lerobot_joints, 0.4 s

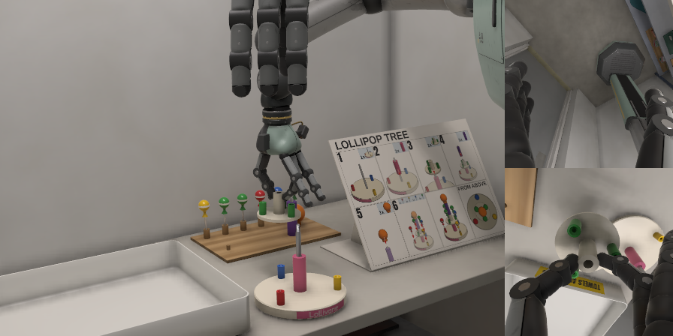R joints 95 56 -112 107 -71 -3 -12, 484 -321 185, 1 0 -100, -88 47 -1, 16, tips 0 -19 144, 23 87 142, 0 15 146, -23 85 143. L joints 1 134 13 119 -75 44 -140, 389 401 506, 0 0 -100, 0 -100 0, 126, tips 0 76 145, 23 -74 147, 0 -74 147, -23 -74 147. Torso joints 915. Base. Camera 315 1023 562, 16 -96 -23, -99 -15 -4
{"right_j1.pos": 94.7, "right_j2.pos": 56.1, "right_j3.pos": -112.1, "right_j4.pos": 106.6, "right_j5.pos": -71.4, "right_j6.pos": -3.0, "right_j7.pos": -12.3, "right_grip.pos": 13, "right_thumb_x.pos": 0.0, "right_thumb_y.pos": -18.5, "right_thumb_z.pos": 143.9, "right_index_x.pos": 23.0, "right_index_y.pos": 86.7, "right_index_z.pos": 141.6, "right_middle_x.pos": 0.0, "right_middle_y.pos": 15.1, "right_middle_z.pos": 145.5, "right_ring_x.pos": -23.0, "right_ring_y.pos": 84.7, "right_ring_z.pos": 142.6, "left_j1.pos": 0.7, "left_j2.pos": 133.8, "left_j3.pos": 13.4, "left_j4.pos": 119.3, "left_j5.pos": -75.4, "left_j6.pos": 43.8, "left_j7.pos": -139.7, "left_grip.pos": 100, "left_thumb_x.pos": 0.0, "left_thumb_y.pos": 75.7, "left_thumb_z.pos": 144.9, "left_index_x.pos": 23.0, "left_index_y.pos": -74.1, "left_index_z.pos": 146.5, "left_middle_x.pos": 0.0, "left_middle_y.pos": -74.1, "left_middle_z.pos": 146.5, "left_ring_x.pos": -23.0, "left_ring_y.pos": -74.1, "left_ring_z.pos": 146.5, "t1.pos": 914.8, "forward.pos": 0.0, "left.pos": 0.0, "turn_left.pos": 0.0}

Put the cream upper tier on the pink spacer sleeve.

{"right_j1.pos": 103.4, "right_j2.pos": 48.6, "right_j3.pos": -115.0, "right_j4.pos": 119.1, "right_j5.pos": -72.6, "right_j6.pos": 0.3, "right_j7.pos": 18.1, "right_grip.pos": 1, "right_thumb_x.pos": 0.0, "right_thumb_y.pos": -3.6, "right_thumb_z.pos": 137.9, "right_index_x.pos": 23.0, "right_index_y.pos": 88.9, "right_index_z.pos": 140.0, "right_middle_x.pos": 0.0, "right_middle_y.pos": -8.9, "right_middle_z.pos": 133.5, "right_ring_x.pos": -23.0, "right_ring_y.pos": 83.0, "right_ring_z.pos": 143.2, "left_j1.pos": 0.8, "left_j2.pos": 133.9, "left_j3.pos": 13.5, "left_j4.pos": 119.0, "left_j5.pos": -75.6, "left_j6.pos": 44.1, "left_j7.pos": -139.9, "left_grip.pos": 100, "left_thumb_x.pos": 0.0, "left_thumb_y.pos": 75.7, "left_thumb_z.pos": 144.9, "left_index_x.pos": 23.0, "left_index_y.pos": -74.1, "left_index_z.pos": 146.5, "left_middle_x.pos": 0.0, "left_middle_y.pos": -74.1, "left_middle_z.pos": 146.5, "left_ring_x.pos": -23.0, "left_ring_y.pos": -74.1, "left_ring_z.pos": 146.5, "t1.pos": 912.5, "forward.pos": 0.0, "left.pos": 0.0, "turn_left.pos": 0.0}
